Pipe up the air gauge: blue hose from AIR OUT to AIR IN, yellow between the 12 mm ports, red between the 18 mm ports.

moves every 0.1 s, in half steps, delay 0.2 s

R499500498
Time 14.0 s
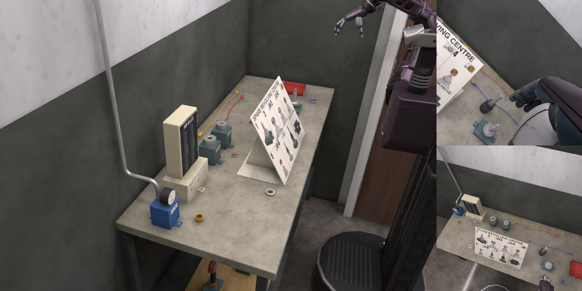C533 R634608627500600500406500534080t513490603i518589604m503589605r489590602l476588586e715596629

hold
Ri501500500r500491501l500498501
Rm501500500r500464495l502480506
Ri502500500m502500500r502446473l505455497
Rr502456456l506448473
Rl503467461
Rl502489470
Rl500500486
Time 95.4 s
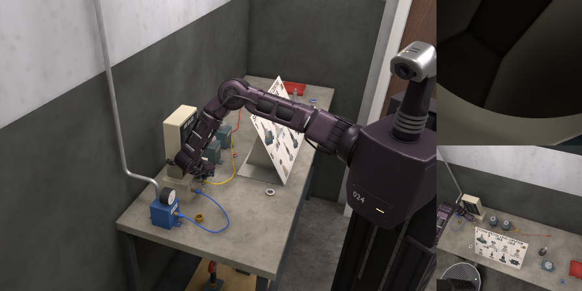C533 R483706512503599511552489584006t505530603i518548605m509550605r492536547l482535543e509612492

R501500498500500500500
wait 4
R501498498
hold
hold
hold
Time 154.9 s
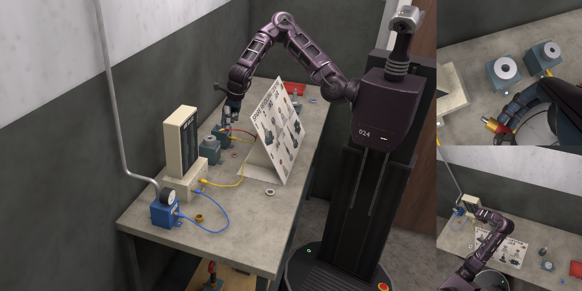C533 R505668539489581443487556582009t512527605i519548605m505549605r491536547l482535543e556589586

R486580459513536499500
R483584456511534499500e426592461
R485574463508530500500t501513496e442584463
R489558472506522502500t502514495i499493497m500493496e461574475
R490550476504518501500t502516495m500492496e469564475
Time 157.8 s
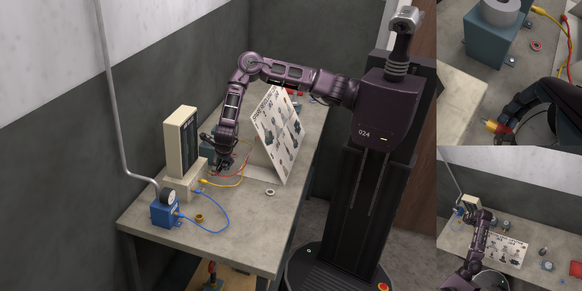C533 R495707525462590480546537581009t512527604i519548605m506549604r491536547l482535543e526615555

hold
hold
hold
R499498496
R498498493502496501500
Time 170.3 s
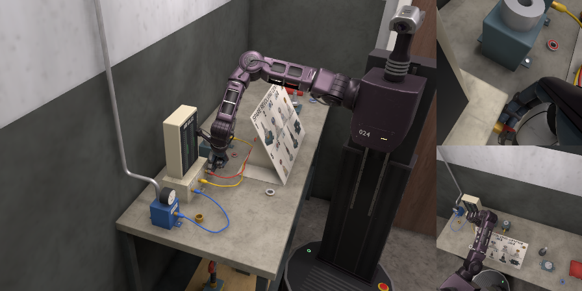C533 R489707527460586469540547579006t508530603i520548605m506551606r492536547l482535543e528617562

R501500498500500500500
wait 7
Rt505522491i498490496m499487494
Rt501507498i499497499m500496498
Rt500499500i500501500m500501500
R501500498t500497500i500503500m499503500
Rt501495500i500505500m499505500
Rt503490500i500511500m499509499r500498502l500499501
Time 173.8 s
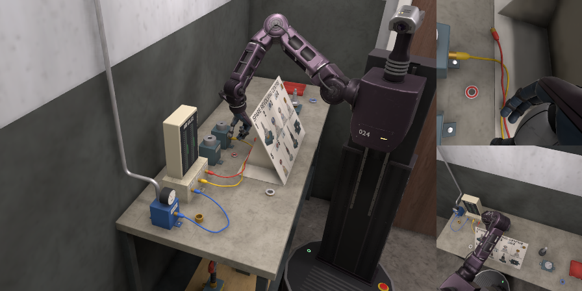C533 R517686557464590474584543534026t513520605i519559605m505559605r492534556l482533550e551590582

R547514563494528476500
R546518560492528477500
R544524560490526476500
R542530559490526475500
R539532556490524475500
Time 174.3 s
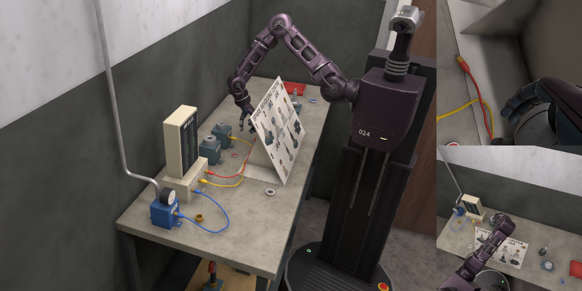C533 R529690574477594475596525508026t513520605i519559605m505559605r492534556l482533550e558591589

R536532551489522478500
R533532544491520481500
R526528534494516484500
R518524526495512488500
R512518518496508493500
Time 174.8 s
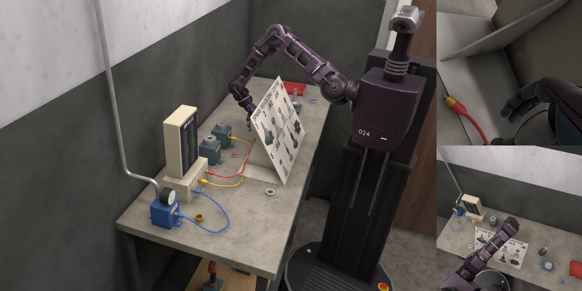C533 R538697587490595469599507488026t513520605i519559605m505559605r492534556l482533550e557600594

hold
hold
hold
hold
hold
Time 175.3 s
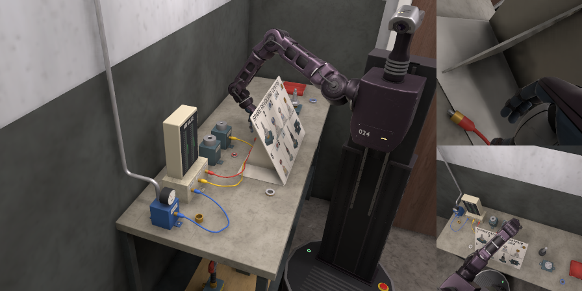C533 R541701592494594467598500481026t513520605i519559605m505559605r492534556l482533550e556605595

R499500496
hold
R501500496
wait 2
R500516506502494499500i500499500m500499500
R501532513507488498500
R500542515507486498500
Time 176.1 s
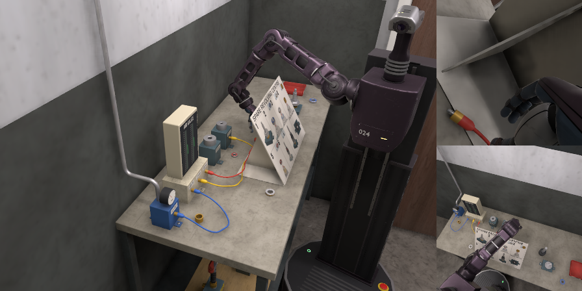C533 R541701591494594467598500481026t513520605i519559605m505559605r492534556l482533550e555605595

R501542513506488500500m500499500
R500536508
R503528505
R502520501502498501500
R502516499
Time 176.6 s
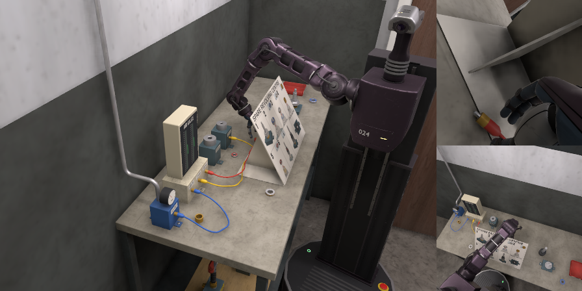C533 R541711595498596471600499491025t513520605i519558605m505558605r492534556l482533550e550612593

hold
hold
hold
Rt500506500i500496500m500495500
hold
R500500500t500506500i500495500m500495500
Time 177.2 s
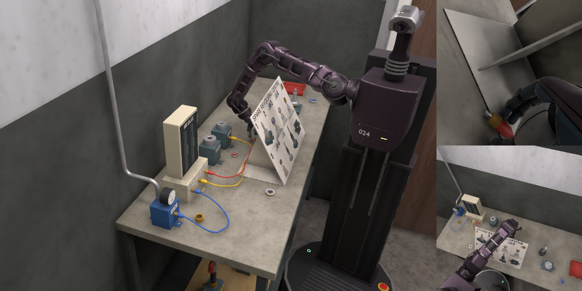C533 R541715596498596471600500492025t513520605i519558605m505558605r492534556l482533550e548615593

Rt500506500i500495500m500495500
Rt500506500i501496500m500495500
Rt500506500i501495500m500495500
Rt500503499i500498500m500499500
Rt500510497i499497499m500496498r500500499l500500499
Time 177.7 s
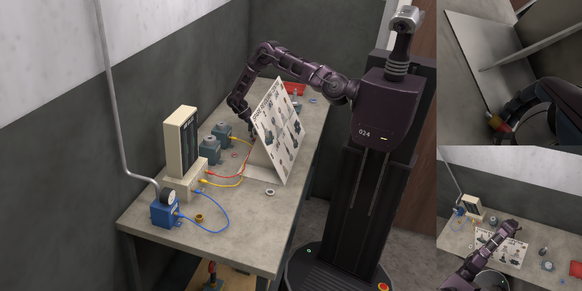C533 R541715596498596471600500492011t513528605i520552606m506551606r492534556l482533550e548615593

Rt501516494i499494497m499493496r500500497l500500498
R501500496t502520492i499491497m499490495
R501500496l500500498
Ri498490497r500500498l501500498
Rt501517494i498491497r500500498
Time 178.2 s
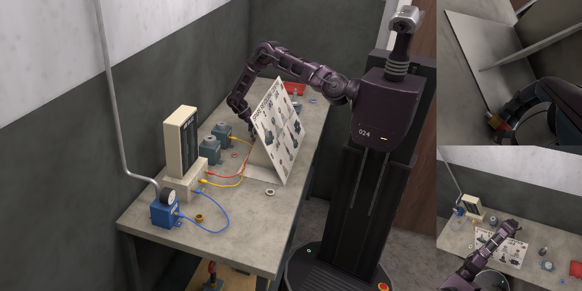C533 R541715596498596471600500492009t513529605i520551605m505551606r492534553l482533549e548615593

Rt501515494i498492497m500492496r500500498l500500498
Rt501514496i499493498m500493497r500500498l500500498
Rt501514495r500500498
Ri499494498m499493497r500500498l500500498
R499486496501496502500t502521492i499491497m499490496
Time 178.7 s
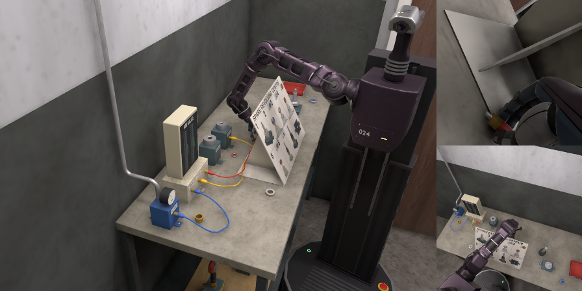C533 R541715596498596471600500492009t513529605i520551605m506550605r492534551l482533546e548615593

R499460496503488505500t503523491i498490496m499489495r500501498l500501498
R497436495506480510500t502519493i499491497m499490496e533442509
R491422494507472512500t502520492m499490495
R486418490506468514500t502522491i498489496m499489495r499501499l500501499
R485426488505466514500t503525489i498488495m499487494
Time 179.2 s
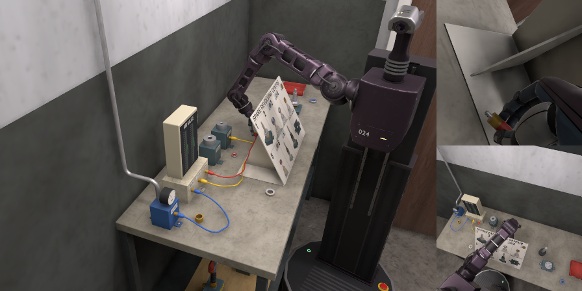C533 R540706595496596474600505502008t513529605i520551605m506550606r492534548l482534543e552608594

R484440483505466514500t503526488i498487495m499487493r499501500
R481452480505466514500r500501500
R477462471503466513500i498488495
R473472462503466513500
R471484453503466511500
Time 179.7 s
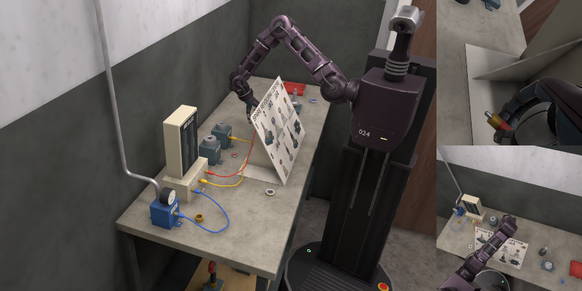C533 R536689592491597476593517533008t513530605i520550605m506550605r491536547l482535542e560592591

R466494443501466511500t502522490i498490496m499489494
R464506434501466511500t502520492i498491497m499490495
R466516428503464511500t502519493
R465528422504464509500m498490496
R464542418504464509500t502519493e448548484
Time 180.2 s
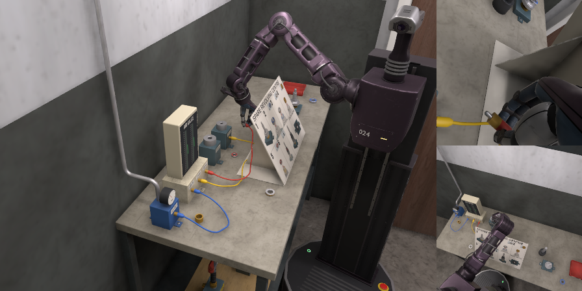C533 R528687580489596475578524558008t513530605i520551605m507550605r492536547l482535542e557589587

R462552419502466509500t502520492
R458558426502466509500t502523491i498489496m499489495
R456554440504470507500t503525489i498488495m499488494
R456546457504474507500t503526488i498487495m500487493
R457532474503480505500
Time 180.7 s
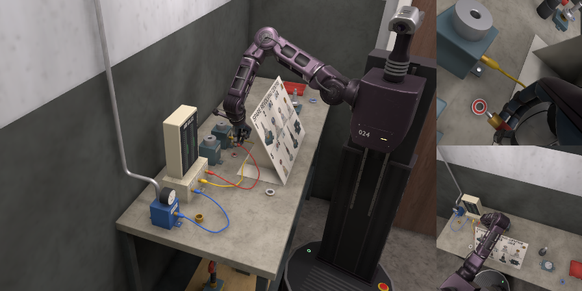C533 R517700559490596475551527582008t513530605i520551605m505550606r492536547l482535542e544601582

R464520488501484504500
R474510497501490504500t502522491i498489496m498489495
Rt501520492i498490497m497490495
Rt501519493i498491497m498491496
R502498499500500500500
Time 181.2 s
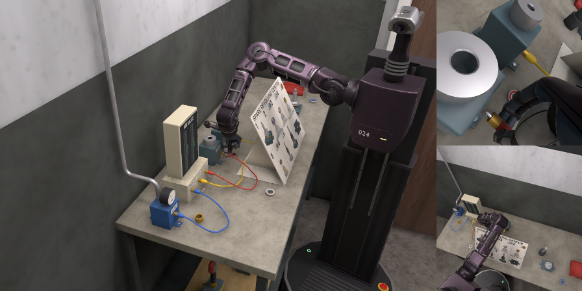C533 R507706554490596475538527589008t514530605i520551605m506550605r492536547l482535542e538614580

hold
hold
R500500500
R498502499501498504500
R496502499502496507500
R496502499503496505500
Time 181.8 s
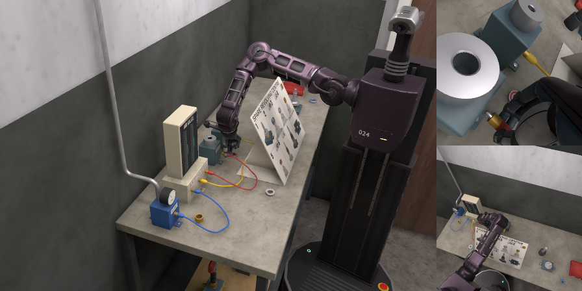C533 R507706554490596475538527589008t513529605i519551605m506550605r492536547l482535542e538614580

R496502499503498505500
R496500501
R493498502
R493498502
R493500502
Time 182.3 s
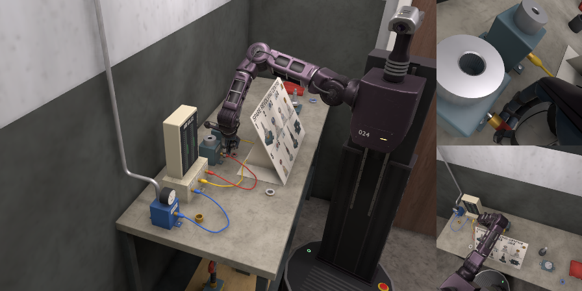C533 R506707555487596477534527590008t513529605i519551605m506550605r492536547l482535542e537615580

R493500502
R493500502t503520492m499490495
R491498504t503523490i499490496m499489494
R489498503t504525489i499489496m499487494
R502500499t505526488i499488495m499487493
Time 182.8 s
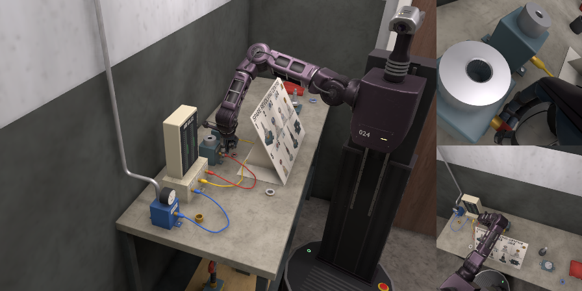C533 R504707555487596477534527590008t512529605i519550605m506550605r492536547l482535542e537616580

hold
Rm498486493
R501498498
hold
hold
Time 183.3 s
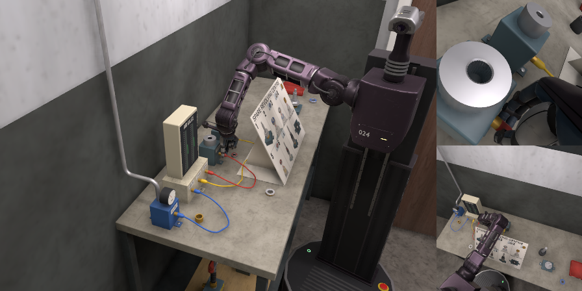C533 R504707556487596477534527590008t513530605i520550605m507550605r492536547l482535542e537615580

R501498498t504525489i498489496m497487494
R499496498t505530485i497486494m497484492
R499496498500502500500t505529486i497487495m498485492
R496496499499504498500t504525489i498488496m501487494
R492496500499506498500t505528486i498486494m502487493
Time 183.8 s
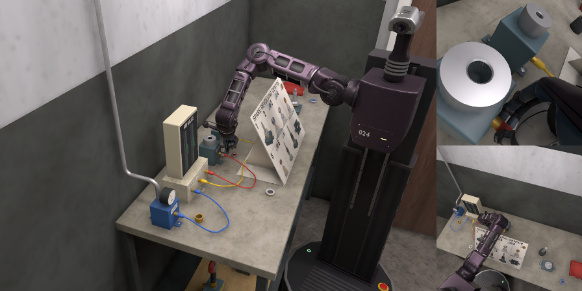C533 R504707555487596477534527590008t513530605i520550605m504550605r492536547l482535542e537615580

R490496499498508499500t505532484i498485494m499485492
R487498501500508500500t506534481i497483493m498483491
R487498503500508500500t506534481
R487498503500508500500i499483492
R484498504500506500500m499483490e494502492
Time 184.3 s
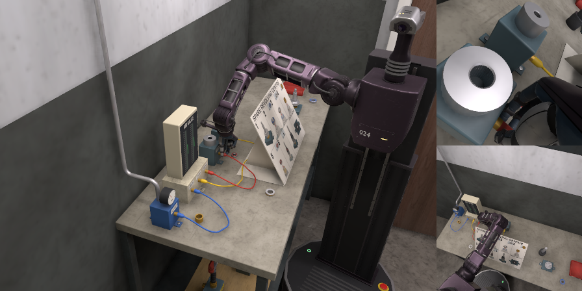C533 R503706555487596476540527588007t512530605i518551605m502550605r492536547l482535542e537617580

R482500503e496496493
R481498503499502502500e496496493
Re497498495
R486496498t511532482m498480489
hold
